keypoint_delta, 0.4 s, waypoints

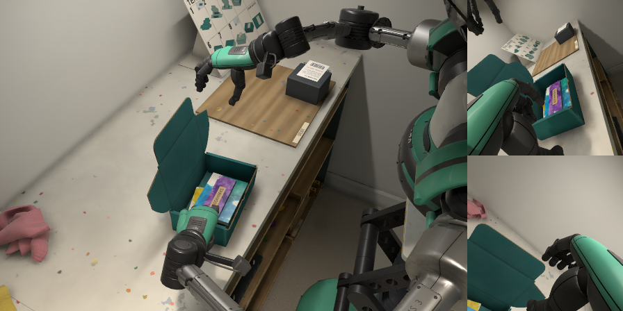R -23 574 792, -24 97 9, -91 -26 33, 62, tips 15 8 124, 21 85 125, 4 85 125, -12 86 121, -28 88 109. L -31 767 541, 6 94 34, -16 35 -92, 45, tips 15 -6 122, 15 -88 122, 6 -44 74, -10 -40 66, -22 -39 60. Base. Camera 906, 2 70 72, 100 -2 0

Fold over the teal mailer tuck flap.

R504500506503500498495498501t500500500i500500500m500500500r500500500l500500500 L504498505497501495499499504t500500499i500500500m500500500r500500500l500500500 B500500497
